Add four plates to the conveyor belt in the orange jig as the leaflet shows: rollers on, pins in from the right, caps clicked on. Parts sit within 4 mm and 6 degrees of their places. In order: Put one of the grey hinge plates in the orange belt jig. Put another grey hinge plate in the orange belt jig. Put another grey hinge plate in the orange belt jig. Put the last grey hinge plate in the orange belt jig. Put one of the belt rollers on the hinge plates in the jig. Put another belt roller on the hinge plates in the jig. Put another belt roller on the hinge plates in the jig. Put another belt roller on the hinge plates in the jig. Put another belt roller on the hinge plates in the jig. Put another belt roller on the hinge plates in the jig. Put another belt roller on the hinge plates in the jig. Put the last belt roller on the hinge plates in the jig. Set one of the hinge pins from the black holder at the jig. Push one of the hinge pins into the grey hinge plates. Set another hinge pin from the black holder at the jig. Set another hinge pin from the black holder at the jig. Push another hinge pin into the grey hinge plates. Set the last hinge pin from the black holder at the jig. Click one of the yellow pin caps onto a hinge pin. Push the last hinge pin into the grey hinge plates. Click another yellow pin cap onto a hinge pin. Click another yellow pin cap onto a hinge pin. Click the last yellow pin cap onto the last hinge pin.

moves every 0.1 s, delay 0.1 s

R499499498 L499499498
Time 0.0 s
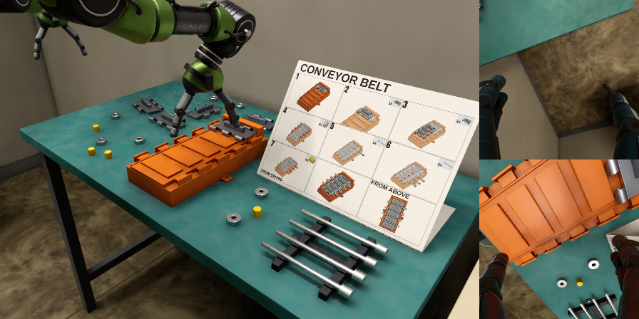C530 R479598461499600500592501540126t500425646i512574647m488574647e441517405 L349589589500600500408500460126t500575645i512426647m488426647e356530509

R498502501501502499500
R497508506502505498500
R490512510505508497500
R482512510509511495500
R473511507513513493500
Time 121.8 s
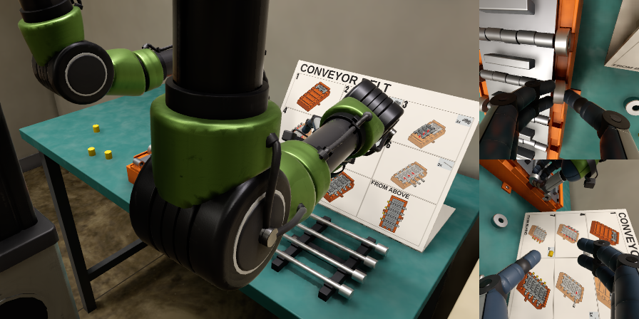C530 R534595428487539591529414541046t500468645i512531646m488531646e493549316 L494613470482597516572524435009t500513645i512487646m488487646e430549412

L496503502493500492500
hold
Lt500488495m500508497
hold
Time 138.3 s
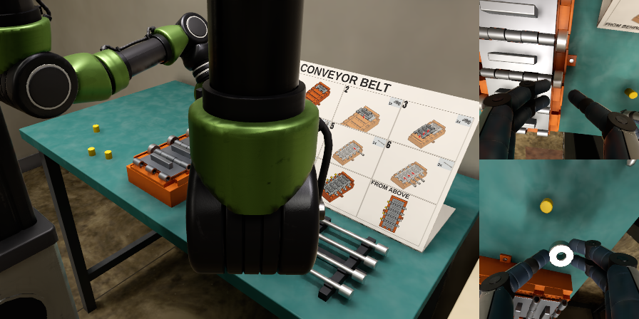C530 R497613426475596515465505407023t500480644i512521646m488521646e501550316 L483604458499600502574502433022t500520646i512481647m488481647e419550401

R508452533522517529500 L515450474475504464500t500501500i500499500
R507462526518514523500 L519452470475504461500t500502500i500498500m500498500
R505473518513510516500 L519465472479503467500
R504481512509507512500 L517482478484502475500
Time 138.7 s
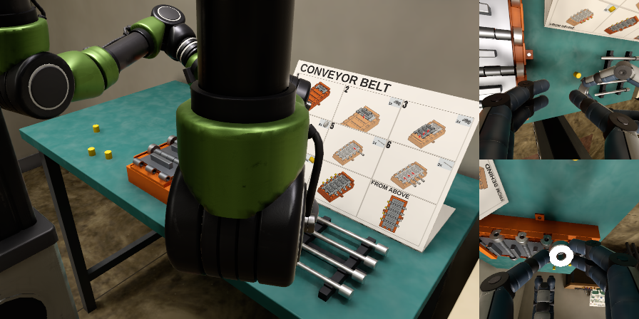C530 R499597437453577543445512417023t500480644i512521646m488521646e498550315 L489589450536590476564458436026t500522646i512479647m488479647e418550399

R502487507506505508500i500491497m500489496 L514497484490502485500
R501492505504503506500 L512506489
R500495503503502503500 L509508492
R500497502502502502500 L506507495
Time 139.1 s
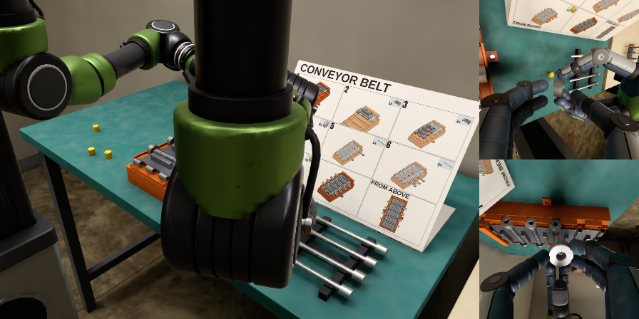C530 R500593440448569550440512421023t500480644i512520646m488521646e498550315 L494588445549580466554441440027t500523646i512478647m488479647e417550398

L503505496
hold
hold
hold
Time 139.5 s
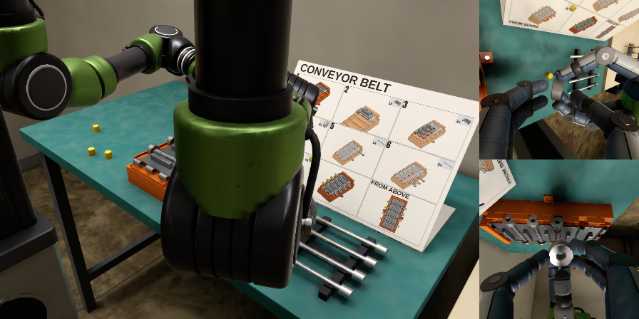C530 R500592441448568552438512422023t500480644i512520646m488521646e498550314 L495589444550579465554440441027t500523646i512478647m488479647e417550398

L500500499
R500499499
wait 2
L501502497
L502505496t500495500i500504500m500505500
L503505496t500490500i500510500m500506500
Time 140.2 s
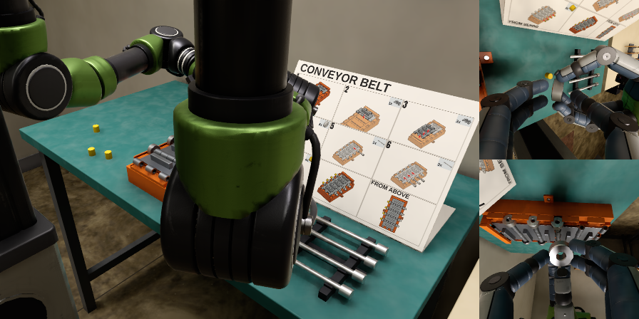C530 R500592441448568552438512422023t500480644i512520646m488521646e498550314 L495590444550579465554440440027t500523646i512478647m488479647e417550398

L502504497t500495500i500507500
Lt500494500i500505500m500506500
Lt500498499i500501499m500502499
Lt500494498i500504498m500504498
